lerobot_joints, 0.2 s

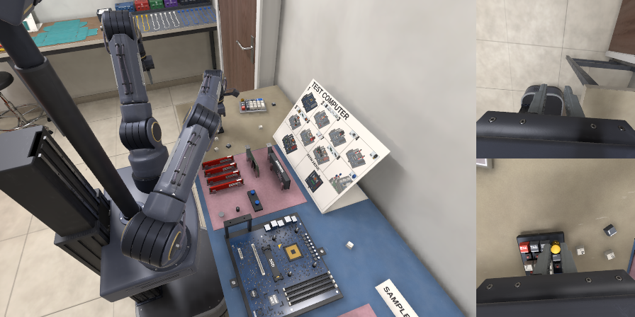R joints -55 88 23 29 -34 84 70, 369 346 52, 0 0 -100, -1 -100 0, 16. L joints 68 16 -22 79 6 66 0, 101 680 133, 0 0 -100, 100 -1 0, 29. Torso joints 505. Base. Camera 189 -512 770, 20 64 -74, 95 -32 -2
{"right_j1.pos": -54.6, "right_j2.pos": 88.3, "right_j3.pos": 23.3, "right_j4.pos": 29.0, "right_j5.pos": -33.8, "right_j6.pos": 83.8, "right_j7.pos": 69.8, "right_grip.pos": 14, "left_j1.pos": 67.6, "left_j2.pos": 15.5, "left_j3.pos": -22.0, "left_j4.pos": 79.3, "left_j5.pos": 5.7, "left_j6.pos": 66.2, "left_j7.pos": 0.2, "left_grip.pos": 26, "t1.pos": 505.1, "forward.pos": 0.0, "left.pos": 0.0, "turn_left.pos": 0.0}

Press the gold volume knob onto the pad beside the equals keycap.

{"right_j1.pos": -54.5, "right_j2.pos": 88.4, "right_j3.pos": 23.2, "right_j4.pos": 29.5, "right_j5.pos": -33.8, "right_j6.pos": 83.3, "right_j7.pos": 69.9, "right_grip.pos": 11, "left_j1.pos": 67.6, "left_j2.pos": 15.5, "left_j3.pos": -22.0, "left_j4.pos": 79.3, "left_j5.pos": 5.7, "left_j6.pos": 66.2, "left_j7.pos": 0.2, "left_grip.pos": 26, "t1.pos": 505.2, "forward.pos": 0.1, "left.pos": 0.0, "turn_left.pos": 0.0}
